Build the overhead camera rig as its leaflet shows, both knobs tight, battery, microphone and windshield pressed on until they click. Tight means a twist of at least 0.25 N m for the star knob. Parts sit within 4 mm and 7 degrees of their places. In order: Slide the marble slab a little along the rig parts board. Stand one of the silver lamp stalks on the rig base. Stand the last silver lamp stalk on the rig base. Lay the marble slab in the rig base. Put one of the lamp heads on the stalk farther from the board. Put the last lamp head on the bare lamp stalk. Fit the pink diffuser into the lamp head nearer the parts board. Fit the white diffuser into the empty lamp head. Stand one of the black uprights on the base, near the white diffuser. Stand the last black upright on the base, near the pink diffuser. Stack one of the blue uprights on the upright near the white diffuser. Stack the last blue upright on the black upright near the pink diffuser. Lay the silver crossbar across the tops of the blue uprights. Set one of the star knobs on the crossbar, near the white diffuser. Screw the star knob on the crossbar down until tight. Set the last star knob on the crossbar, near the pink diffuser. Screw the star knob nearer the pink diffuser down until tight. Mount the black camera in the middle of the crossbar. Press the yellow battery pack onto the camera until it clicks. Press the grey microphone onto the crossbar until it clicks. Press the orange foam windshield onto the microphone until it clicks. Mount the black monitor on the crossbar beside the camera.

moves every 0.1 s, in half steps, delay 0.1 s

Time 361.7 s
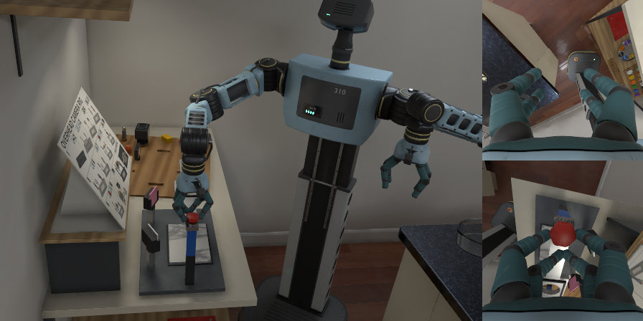C528 R479685514500600499405499470031t518477630i519524630m481506630r481496631e484634591 L617649508500600500412500548060t519538631i519462631m481463631r481538631e686618531

R507498504498550499500
R507498504498550499500
R508498503498550499500
R509498504500550500500
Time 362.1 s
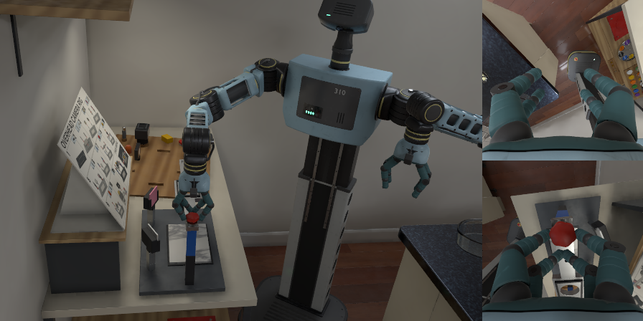C528 R480685515500600499400500499031t518477630i519524630m481506630r481496631e484636592 L617649508500600500412500548060t519538631i519462631m481463631r481538631e686619531

R509498504500550500500
R508498503500550500500
R509498501500550500500
R507498500500550500500
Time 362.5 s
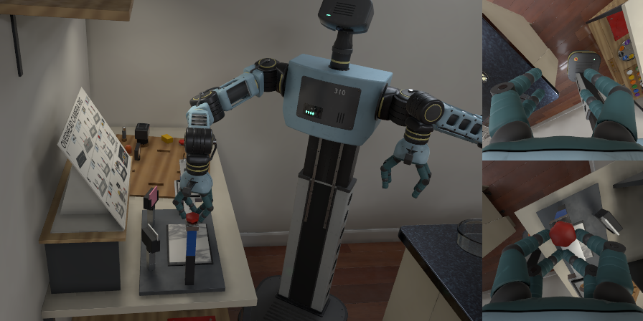C528 R481685515500600499404500529031t518477630i519524630m481506630r481496631e484637592 L617649508500600500412500548060t519538631i519462631m481463631r481538631e686619531

R507498500500550500500
R507498500500550500500
R507498500498550499500
R506498499498550499500
